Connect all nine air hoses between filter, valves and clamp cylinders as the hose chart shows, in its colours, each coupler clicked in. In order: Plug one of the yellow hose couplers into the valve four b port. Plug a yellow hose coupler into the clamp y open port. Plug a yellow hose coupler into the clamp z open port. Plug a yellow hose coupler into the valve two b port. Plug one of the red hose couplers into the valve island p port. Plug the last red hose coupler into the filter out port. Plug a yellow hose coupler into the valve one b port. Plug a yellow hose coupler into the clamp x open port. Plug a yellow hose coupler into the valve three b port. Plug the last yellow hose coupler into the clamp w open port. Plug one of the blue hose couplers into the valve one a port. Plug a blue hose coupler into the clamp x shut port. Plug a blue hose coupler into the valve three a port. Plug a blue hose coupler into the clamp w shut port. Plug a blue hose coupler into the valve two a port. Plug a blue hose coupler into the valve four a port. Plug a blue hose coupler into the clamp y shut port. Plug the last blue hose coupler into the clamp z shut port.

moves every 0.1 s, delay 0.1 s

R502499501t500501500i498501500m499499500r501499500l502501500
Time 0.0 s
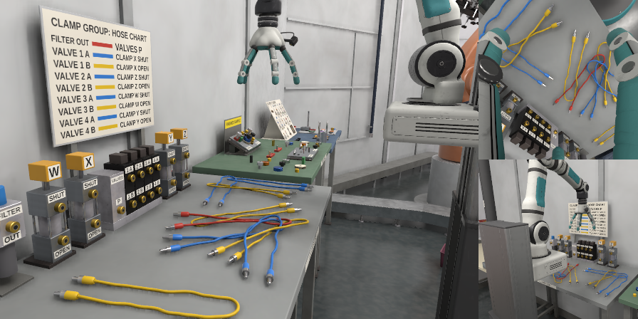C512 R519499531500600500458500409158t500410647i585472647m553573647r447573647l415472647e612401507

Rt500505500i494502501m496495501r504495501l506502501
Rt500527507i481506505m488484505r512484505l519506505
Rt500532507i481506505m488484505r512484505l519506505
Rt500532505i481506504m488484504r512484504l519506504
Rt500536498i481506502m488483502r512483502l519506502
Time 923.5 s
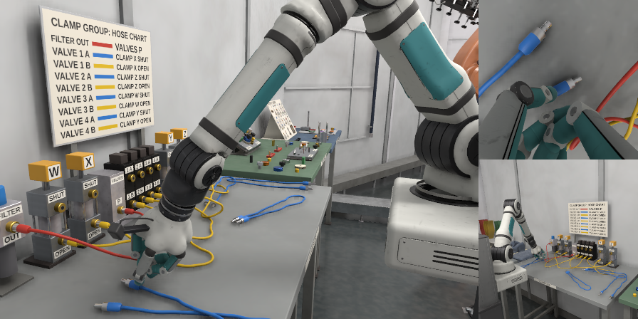C512 R454589406457589517520491598023t500484647i480506593m515521646r491514647l512504625e549459412

R500504497500502500500
R501504498
R502504500
R501503501
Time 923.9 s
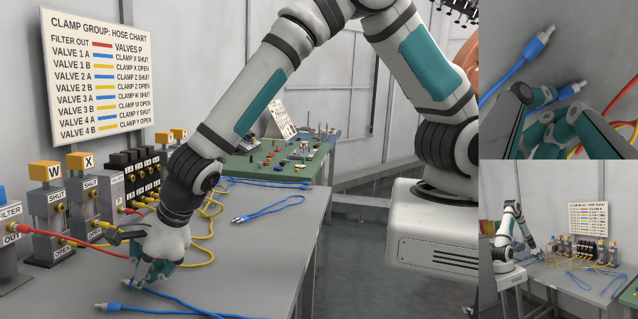C512 R454591405458589517521491597023t500484647i480506593m515521646r491514647l512504625e548461411

R501502501
R501502500
hold
hold
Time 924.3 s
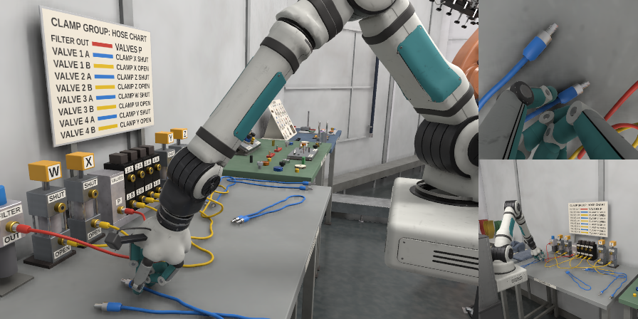C512 R454592405458589517521491597023t500484647i480506593m515521646r491514647l512504625e547461410

hold
R501500501
hold
R501500502
hold
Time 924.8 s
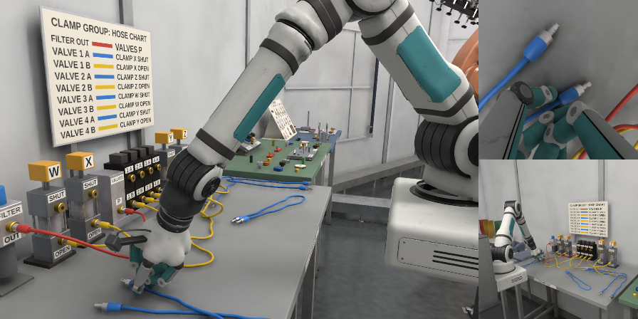C512 R453593405458589517521491597023t500484647i480506593m515521646r491514647l512504625e547461410

R501499501
hold
hold
R501500501
R501501501
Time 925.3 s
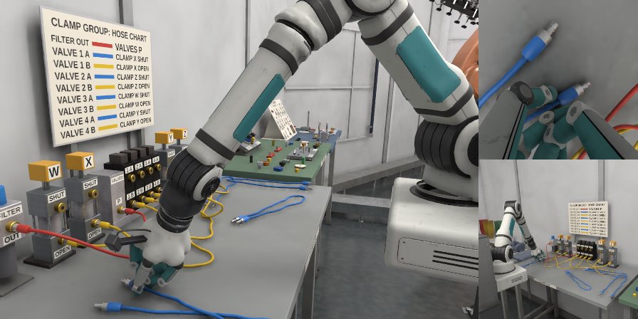C512 R453593405458589517521491597023t500484647i480506593m515521646r491513647l512504625e547462411

Rr499500500
Rr498500500
Rt500500499r496500500
Rt500501498r495500500
Rt500509498r503492499
Rt500508500r503492499
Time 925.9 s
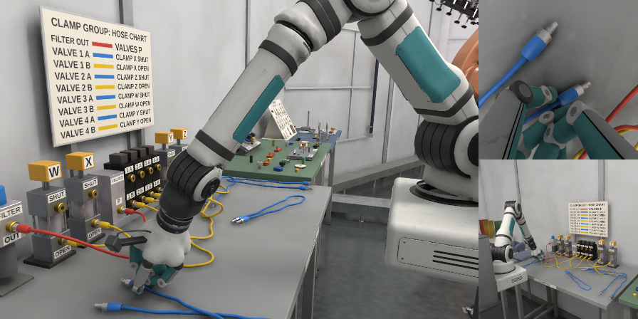C512 R453593405458589517521491597020t500486645i480506593m515521646r491512645l512504625e547462411

Rt500506501
Rt500502501r501495499
hold
Rr501494499
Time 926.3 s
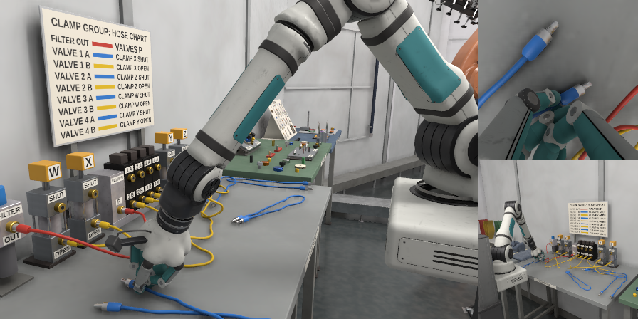C512 R453593405458589517521491597015t500490647i480506593m515521646r493508646l512504625e547462411

Rt500505496
Rt500508494
hold
Rt500507496
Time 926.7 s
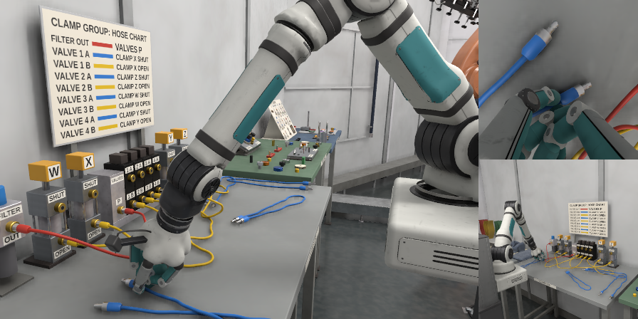C512 R453593405458589517521491597013t500490647i480506593m515521646r494506646l512504625e547462411

Rt500505498
Rt500504499
Rt500503499
hold
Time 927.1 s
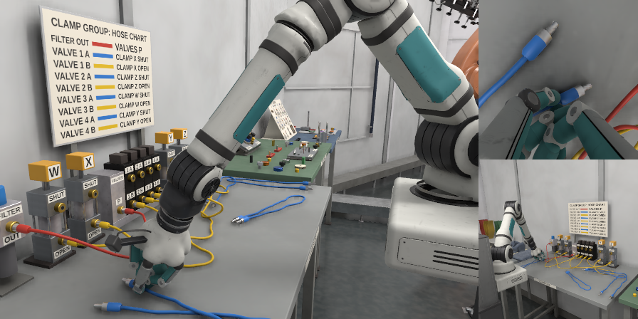C512 R453593405458589517521491597014t500490648i480506593m515521646r494507647l512504625e547462411

hold
R501499501t500504498
R501497501
R501495501r501495498
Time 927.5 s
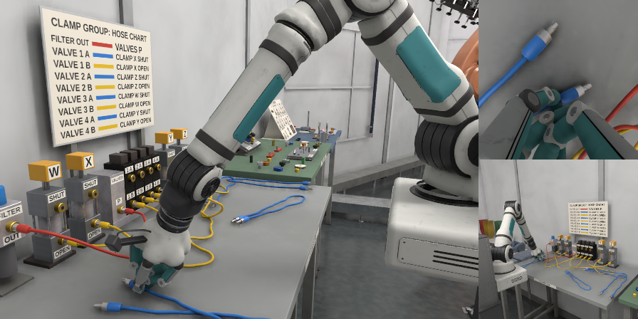C512 R453593405458589517521491597014t500490648i480506593m515521646r494507647l512504625e547462411

R502494500
R502494500
R501494501
R501495501
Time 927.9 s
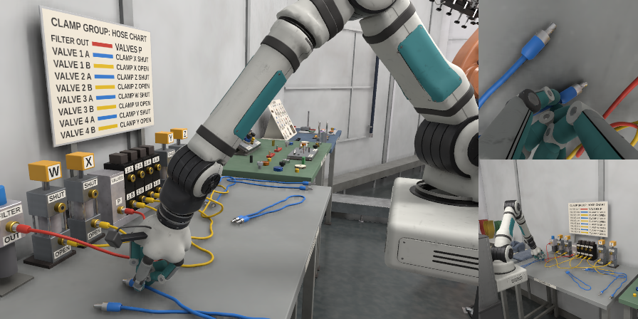C512 R453591405458589517521491597014t500490648i480506593m515521646r494506647l512504625e548460411

R501495500
hold
hold
hold
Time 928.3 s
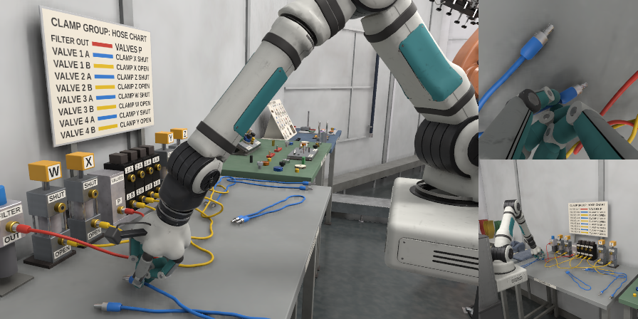C512 R453590405458589517521491597014t500490648i480506593m515521646r494506647l512504625e548460411

R502497502
R503495504500501500500
R505491507501502500500
R507488509501503501500
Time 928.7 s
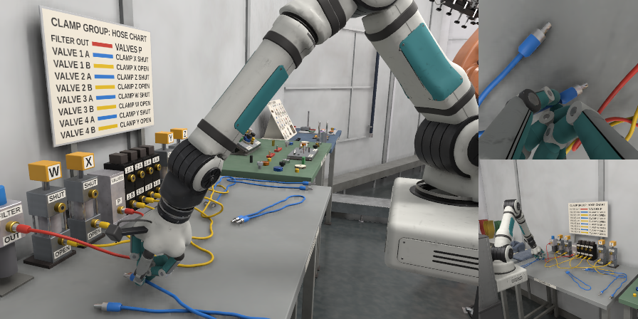C512 R454588407458589519523490597014t500490648i480506593m515521646r494506647l512504625e550459412

R508485511501503501500
R510484513501504500500
R511486514501505500500
R512488514501505501500
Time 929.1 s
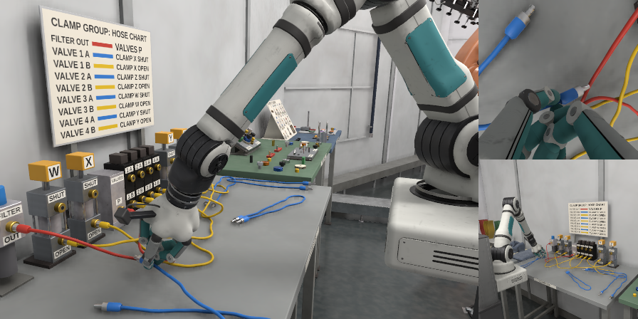C512 R458583411459588522528490596014t500490648i480506593m515521646r494506647l512504625e554456413

R514489516502505500500
R514490517502505500500
R514491517501506500500
R515491516501506500500
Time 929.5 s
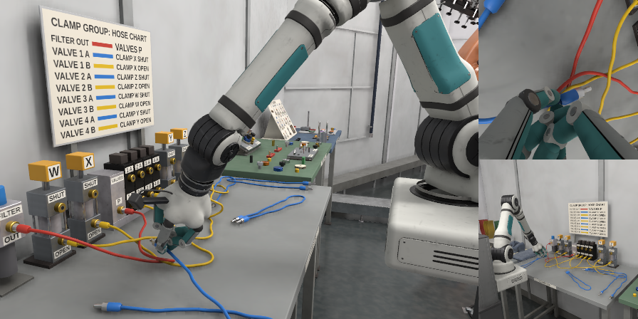C512 R464578419460588527536488592014t500490648i480506593m515521646r494506647l512504625e560451416

R515491516501506500500
R515491517501505500500
R515491517502505500500
R515491517502505500500
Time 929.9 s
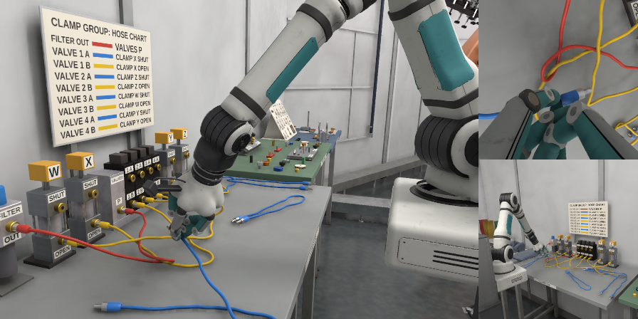C512 R470574427463587532543486589014t500490648i480506593m515521646r494506647l512504625e566448418

R513492518501505500500
R513494519501505500500
R511496520501505500500
R510497521500504500500
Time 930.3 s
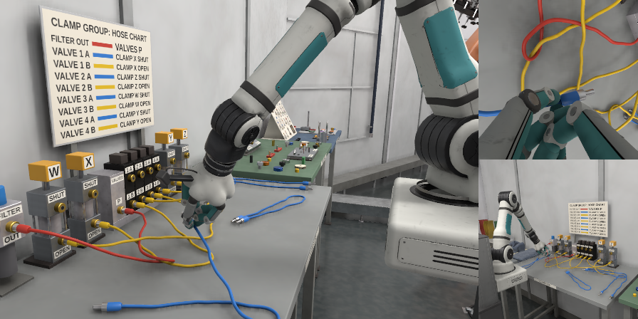C512 R475572435465587536550485585014t500490648i480506593m515521646r494506647l512504625e570446420

R510497522500504500500
R510497522500504500500
R510498521500504500500
R510498521500504500500
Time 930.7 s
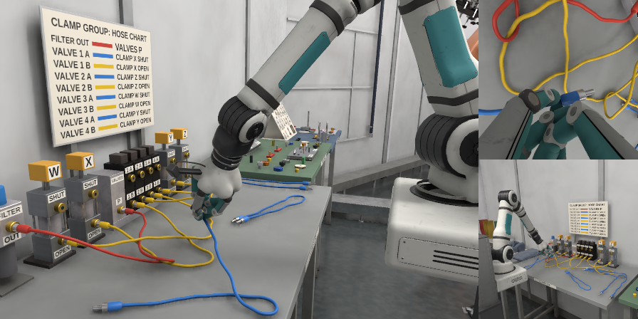C512 R479571444467587538555485582014t500490648i480506593m515521646r494506647l512504625e572445423

R510498521501503500500
R511499522501503500500
R511499521500504500500
R510498521500504500500
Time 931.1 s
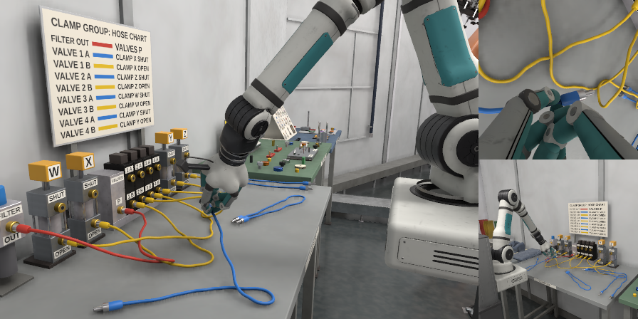C512 R484571454470587539559485579014t500490648i480506593m515521646r494506647l512504625e574444426

R508498519500503500500
R507498515500502500500
R506499511500502500500
R504499507
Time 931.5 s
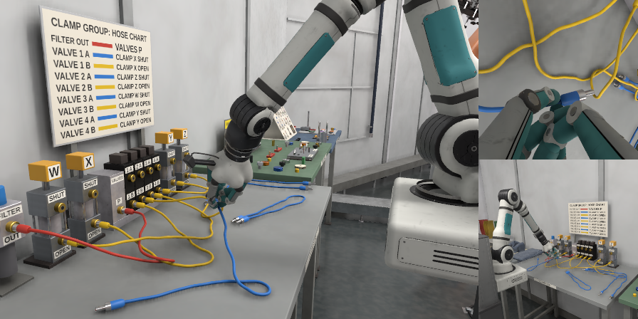C512 R486571460471587540562485577014t500490648i480506593m515521646r494506647l512504625e576444427

hold
hold
hold
hold
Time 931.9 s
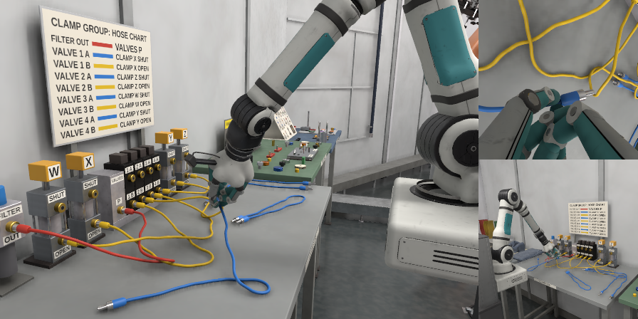C512 R487571461471587541562485577014t500490648i480506593m515521646r494506647l512504625e576444427

hold
R500498502500499501500
R498496503500498500500
R495495505500496500500
R491494508499493500500
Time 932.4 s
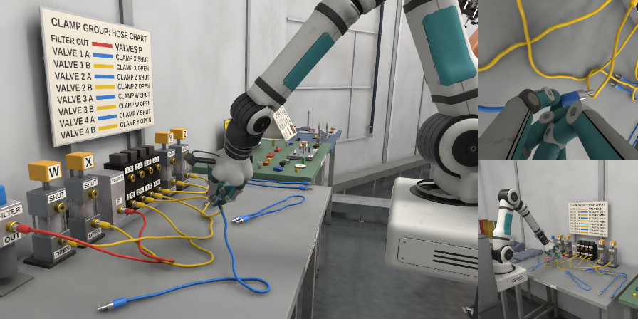C512 R485570462470587540560485579014t500490648i480506593m515521646r494506647l512504625e576444428

R489493510499491500500
R487492510500491500500
R487491510500491499500
R486491511499490499500
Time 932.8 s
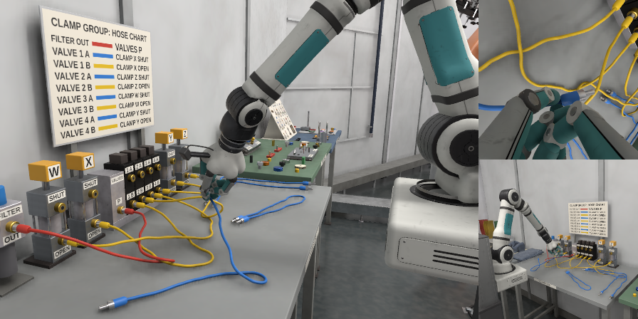C512 R479567466466587535548485586014t500490648i480506593m515521646r494506647l512504625e575444430

R486491511499490500500
R486491511499490500500
R486492510500490500500
R487493510500490499500
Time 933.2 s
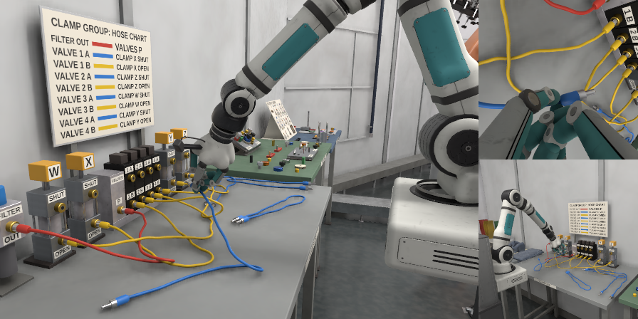C512 R472564471461588528534486593014t500490648i480506593m515521646r494506647l512504625e573445432

R487495511499490499500
R486497511499490499500
R485498511499490499500
R485499510499490498500
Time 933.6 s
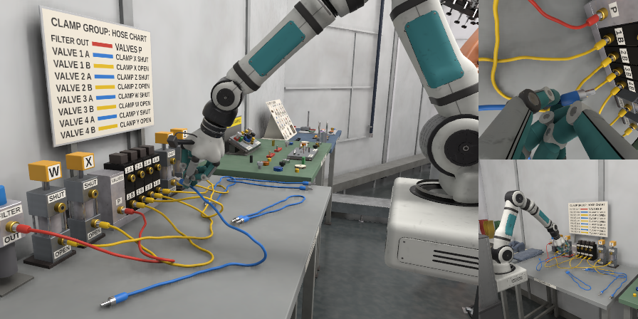C512 R465563475460589521520486597014t500490648i480506593m515521646r494506647l512504625e569447436

R484499510500490498500
R484500510500490498500
R484500510499490498500
R484500511499491498500
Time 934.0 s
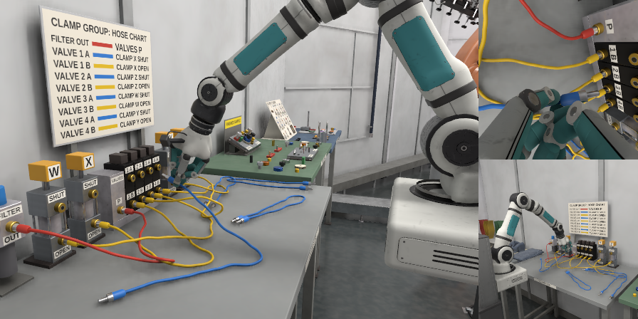C512 R457563479460591514504487599014t500490648i480506593m515521646r494506647l512504625e563451440

R485500511499491499500
R485500510499490499500
R486500509500491498500
R486500509500493498500
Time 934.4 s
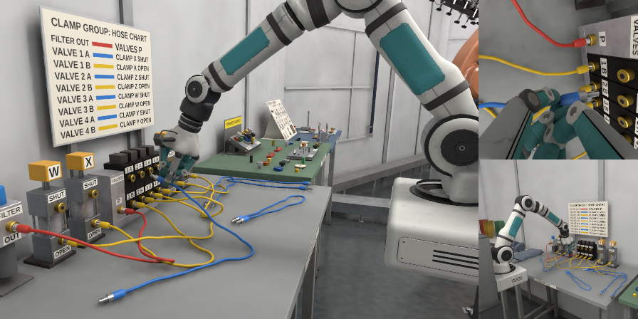C512 R450564483462592507490488599014t500490648i480506593m515521646r494506647l512504625e556456444

R487500507499495499500
R490501506499496500500
R492501505
R494500503
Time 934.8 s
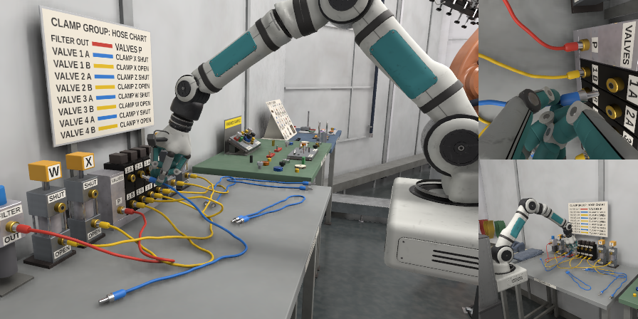C512 R445564486463593504484489598014t500490648i480506593m515521646r494506647l512504625e552460447

R496500502
R498499501
hold
hold
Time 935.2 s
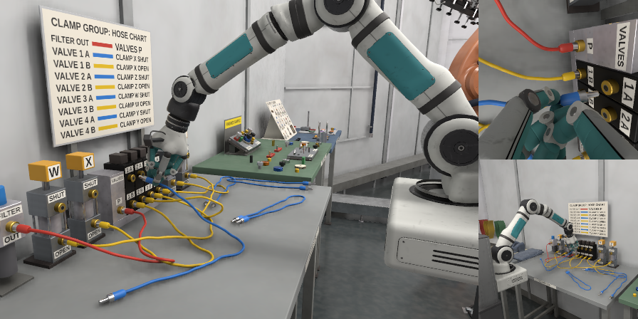C512 R443565486462593504484489598014t500490648i480506593m515522646r494506647l512504625e551461447

R501499501
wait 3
R500499500500501498500
R499499501499502496500
R498500501498502495500
